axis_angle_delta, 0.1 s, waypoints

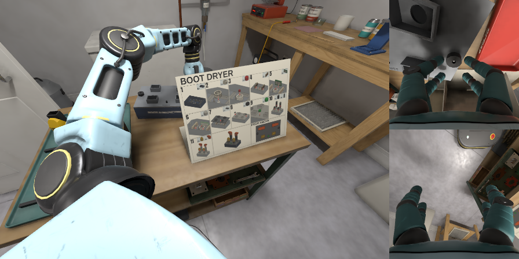R 381 -260 184, 0 0 -100, 0 100 0, 112, tips 19 -66 131, 19 66 131, -19 66 131, -19 -66 131. L 534 430 97, -11 -23 -97, 89 -46 0, 35, tips 18 25 131, 19 -26 131, -19 -25 131, -19 25 131. Base. Head 42 48. Camera 112 53 472, 49 45 -75, 67 -74 0

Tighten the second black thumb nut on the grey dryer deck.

right position: 0.1 0.0 0.0; rotation: 0.34 -0.94 -0.04 0.1
left position: 0.2 0.0 0.0; rotation: 0.00 0.01 1.00 11.0; gripper: 3.5; thumb: 0.0 0.0 0.0; index: 0.0 0.0 0.0; middle: 0.0 0.0 0.0; ring: 0.0 0.0 0.0
base: 0.1 0.0 0.0
head: -0.5 0.0
